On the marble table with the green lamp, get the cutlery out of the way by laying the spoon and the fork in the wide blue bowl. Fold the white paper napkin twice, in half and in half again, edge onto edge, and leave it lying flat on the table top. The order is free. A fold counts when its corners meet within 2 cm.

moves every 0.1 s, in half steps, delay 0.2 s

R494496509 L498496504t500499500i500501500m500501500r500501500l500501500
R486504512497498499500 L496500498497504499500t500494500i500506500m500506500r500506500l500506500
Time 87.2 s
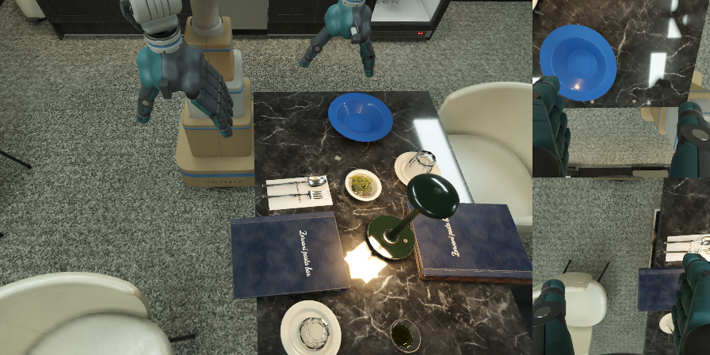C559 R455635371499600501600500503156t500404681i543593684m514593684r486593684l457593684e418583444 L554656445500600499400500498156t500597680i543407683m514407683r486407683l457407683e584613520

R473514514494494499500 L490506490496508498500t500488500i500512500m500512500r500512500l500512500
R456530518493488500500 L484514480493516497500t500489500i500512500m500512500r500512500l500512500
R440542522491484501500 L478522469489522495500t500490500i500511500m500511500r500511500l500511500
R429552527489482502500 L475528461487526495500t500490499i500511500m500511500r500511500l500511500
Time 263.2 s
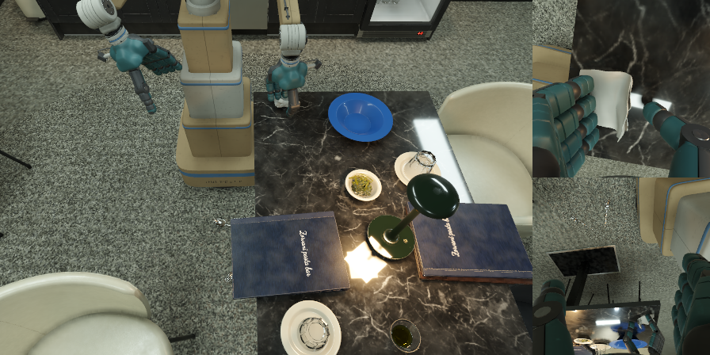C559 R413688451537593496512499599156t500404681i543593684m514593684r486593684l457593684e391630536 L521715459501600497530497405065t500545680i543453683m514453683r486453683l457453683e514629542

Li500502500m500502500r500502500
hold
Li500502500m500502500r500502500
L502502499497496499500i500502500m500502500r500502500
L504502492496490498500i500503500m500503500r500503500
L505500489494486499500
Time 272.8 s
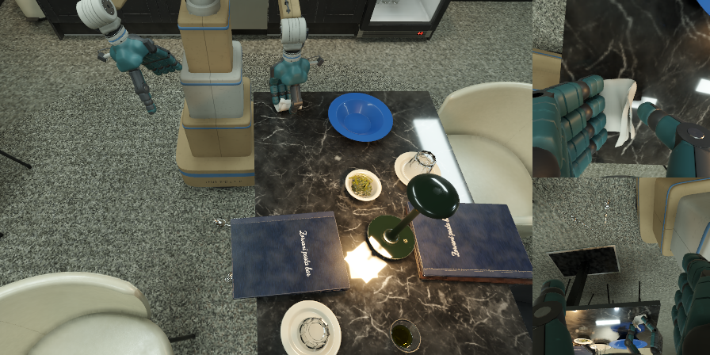C559 R413688451537593496512499599156t500404681i543593684m514593684r486593684l457593684e391630536 L524714458505598482528482406043t500536680i543467683m514467683r486467683l457467683e513628550

L496504515484500494500t500496501i500503501m500503501r500503501l500503501
L496504512487500495500t500497501i500503501m500503501r500503501l500503501
L496506512t500496500i500504501m500504501r500504501l500504501
L497506509496498498500t500493498i500502500m500502500r500502500l500502500
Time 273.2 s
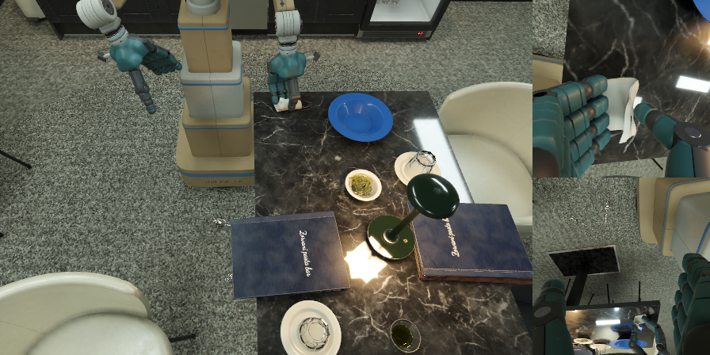C559 R413688451537593496512499599156t500404681i543593684m514593684r486593684l457593684e391630535 L524713461509595469527468409034t500532680i543472683m514472683r486472683l457472683e507627560

L498506508t500485495i500504499m500504499r500504499l500504499
L498506508497500499500t500479492i500507498m500507498r500507498l500507498
hold
Lt500487496i500505499m500505499r500505499l500505499
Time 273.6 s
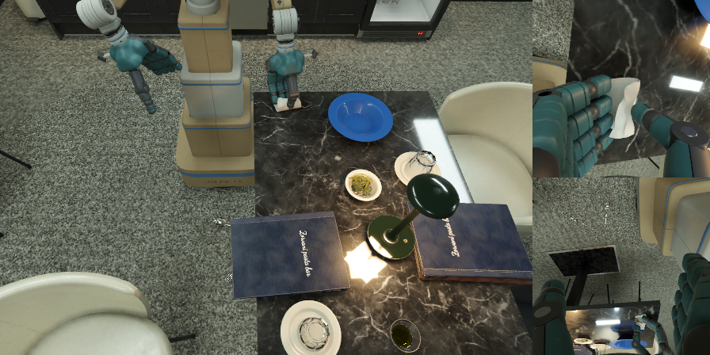C559 R413689451537593496512499599156t500404681i543593684m514593684r486593684l457593684e391630535 L523714462510593466527464411022t500526679i543477683m514477683r486477683l457477683e505626563

Li500504500m500504500r500504500l500504500
Lt500497500
Lt500501502
Lt500504503i500500501m500500501r500500501l500500501
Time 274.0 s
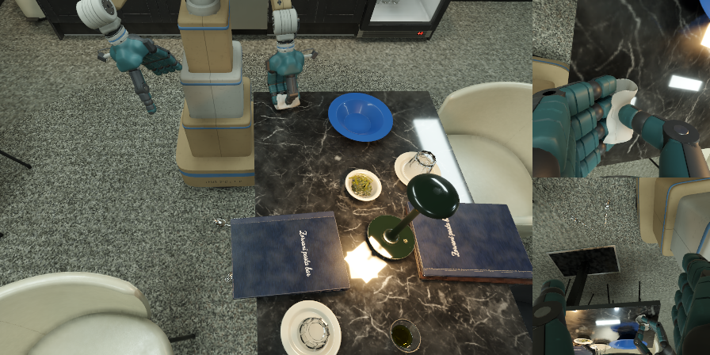C559 R413688451537593496512499599156t500404681i543593684m514593684r486593684l457593684e391630535 L523715463510593465527464411000t500509673i543484681m514484681r486484681l457484681e505625563

Lt500505504i500499501m500499501r500499501l500499501
Lt500506503
Lt500505503i500499501m500499501r500499501l500499501
Lt500505502
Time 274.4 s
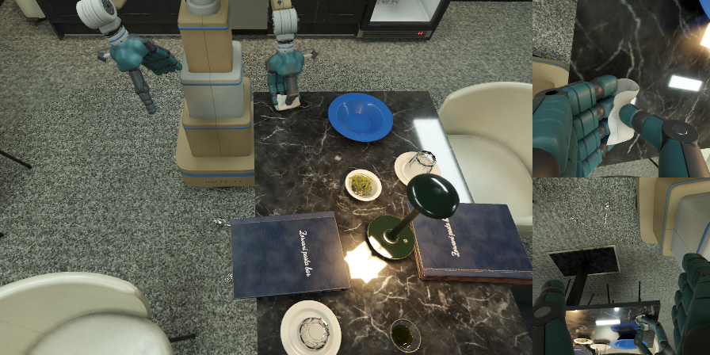C559 R413688451537593496512499599156t500404681i543593684m514593684r486593684l457593684e391630535 L523715463510593465527464411001t500511676i543485682m514485682r486485682l457485682e505625563

Lt500504502i500498501m500498501r500498501l500498501
hold
L500500500t500503501
L501498497
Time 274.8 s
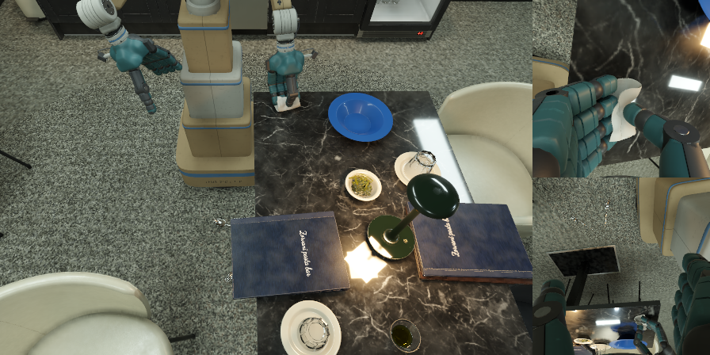C559 R413688451537593496512499599156t500404681i543593684m514593684r486593684l457593684e391630535 L523714463510593465527464411006t500517679i543484682m514484682r486484682l457484682e505625563

L502498496t500502501i500498501m500498501r500498501l500498501
L501498494t500504501i500496501m500496501r500496501l500496501
L501498494503500501500t500507501i500494501m500494501r500494501l500494501
L503498493506500501500t500509501i500492501m500492501r500492501l500492501
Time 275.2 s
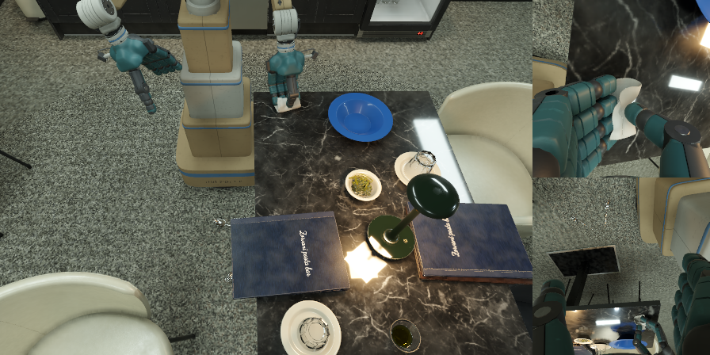C559 R413688451537593496512499599156t500404681i543593684m514593684r486593684l457593684e391630535 L523714462510593465527464411009t500519680i543483683m514483683r486483683l457483683e505626563

L502500492509500503500t500506500i500495500m500495500r500495500l500495500
L502500492512500504500t500507500i500493500m500491500r500491500l500491500
L502502492512500504500t500504500i500496500m500493500r500493500l500493500
L503502491512500504500t500507500i500493500m500489500r500489500l500489500
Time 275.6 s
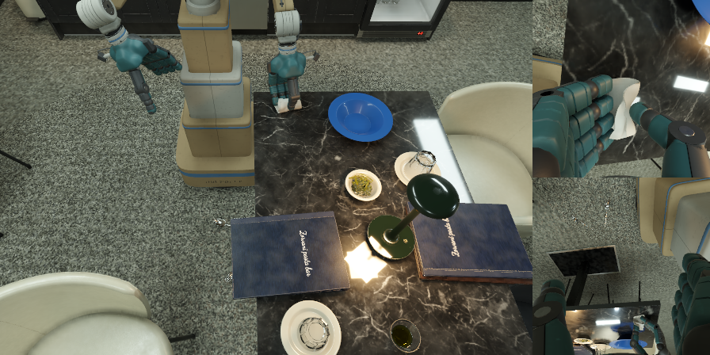C559 R413688451537593496512499599156t500404681i543593684m514593684r486593684l457593684e391630535 L524714460508595470527469409022t500526680i543478683m514478683r486478683l457478683e507627560

L503504493512500504500t500505500
L503504493515500504500t500507500i500494501m500489501r500489501l500489501
L502500496518500505500m500490501r500490501l500490501
L502492499523500506500t500506500i500496501m500489501r500489501l500489501
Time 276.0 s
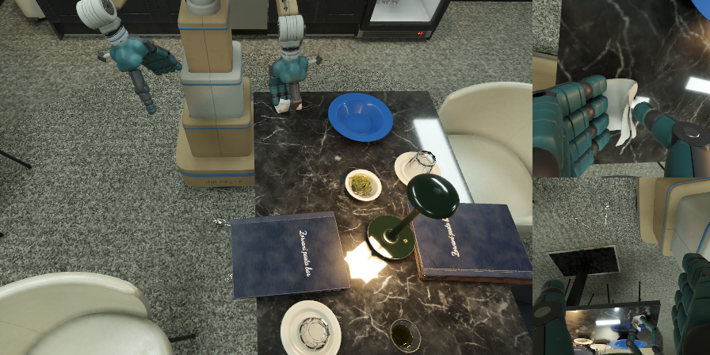C559 R413689451537593496512499599156t500404681i543593684m514593684r486593684l457593684e391630535 L524714457506598479528478406036t500532681i543470683m514470683r486470683l457470683e512628553

L506488501521500505500t500506499i500497500m500490500r500490500l500490500
L514488503511498505500t500505500i500499500m500496500r500495500l500496500
L520494508504498502500m500501500r500501500l500501500
L523496508m500503500r500503500l500503500
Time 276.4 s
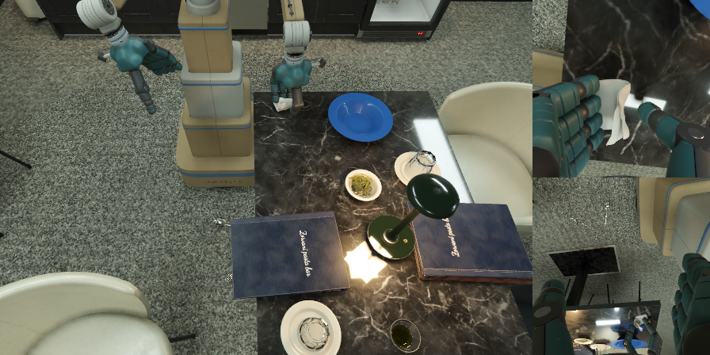C559 R413689451537593496512499599156t500404681i543593684m514593684r486593684l457593684e391630536 L526713457502600493528493404052t500538680i543460684m514460684r486460684l457460684e517629543

L521498510t500502500i500502500m500502500r500502500l500502500
L521498510
L516500506
L507504503
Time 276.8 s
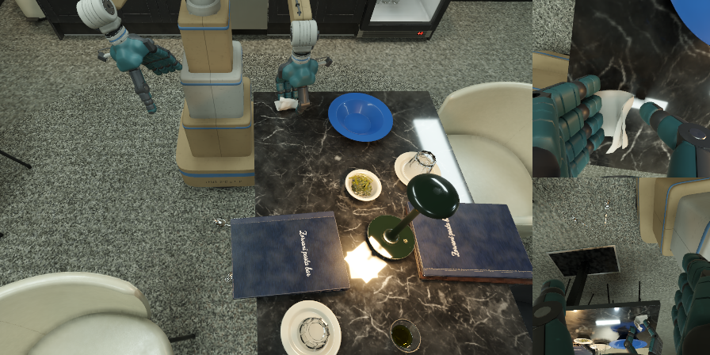C559 R413688451537593496512499599156t500404681i543593684m514593684r486593684l457593684e391630536 L531713459501600494529494404053t500540680i543462684m514462684r486462684l457462684e522628543

L500508500496502498500
L497508499
L498506501496500498500
L499502503
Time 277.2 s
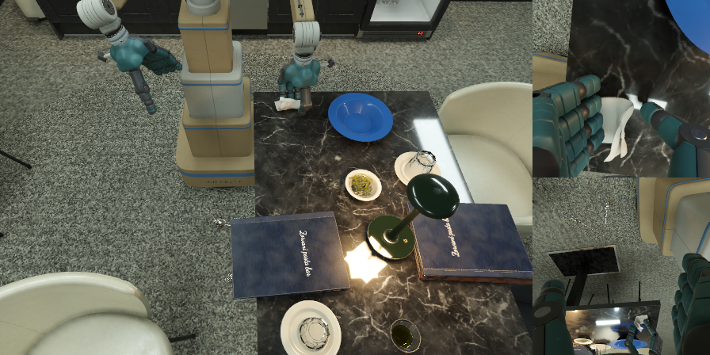C559 R413688451537593496512499599156t500404681i543593684m514593684r486593684l457593684e391630536 L532715459502600493528492404053t500541680i543462684m514462684r486462684l457462684e523628544

hold
hold
hold
hold
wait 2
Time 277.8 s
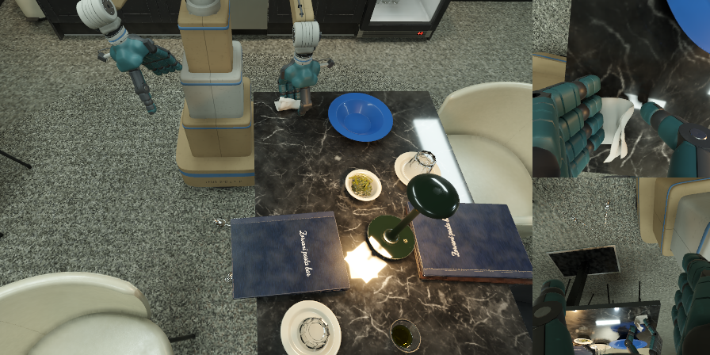C559 R413688451537593496512499599156t500404681i543593684m514593684r486593684l457593684e391630535 L532715459502600492528492404053t500541680i543462683m514462683r486462683l457462683e523628544

L498502504
L497502507t500498500i500502500m500502500r500503500l500503500
L497502509496498498500t500497499i500501500m500501500r500501500l500501500
L496502512493498497500t500498500i500501500m500501500r500501500l500501500
L495502513487500495500t500497499
L494500516480500492500t500492499i500503500m500503500r500503500l500503500
L495498518477500492500t500496500i500504500m500504500r500504500l500504500
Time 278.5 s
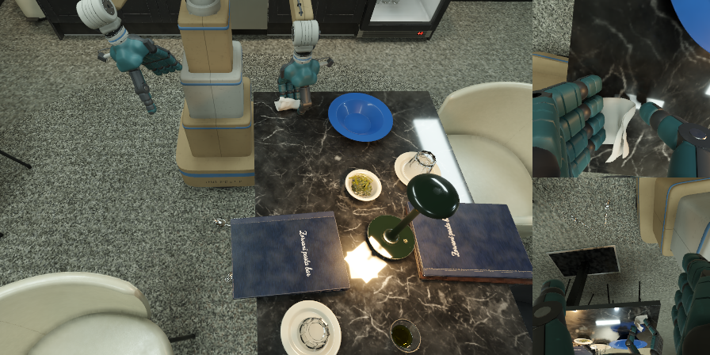C559 R413689451537593496512499599156t500404681i543593684m514593684r486593684l457593684e391630536 L532715460502599490529490405050t500540680i543464683m514464683r486464683l457464683e522627547

L495500518477500492500t500496501i500504501m500504501r500504501l500504501
L494502516480500492500t500496501i500503501m500503501r500503501l500503501
L495502513483500493500i500503501m500503501r500503501l500503501
L496504512488500496500t500495500i500504500m500504500r500504500l500504500
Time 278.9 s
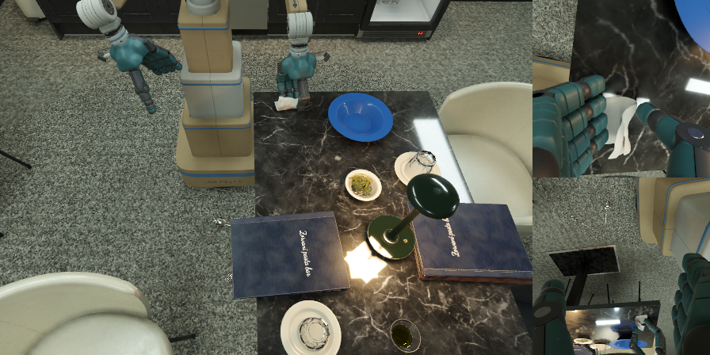C559 R413688451537593496512499599156t500404681i543593684m514593684r486593684l457593684e391630536 L531714462507597475528475407040t500535680i543469683m514469683r486469683l457469683e517626558

L498506511493500497500t500496499i500501500m500501500r500501500l500501500
L497506509496498498500t500488496i500503499m500503499r500503499l500503499
L497506509t500481494i500506499m500506499r500506499l500506499
L497504507499500498500t500481494i500507499m500507499r500507499l500507499
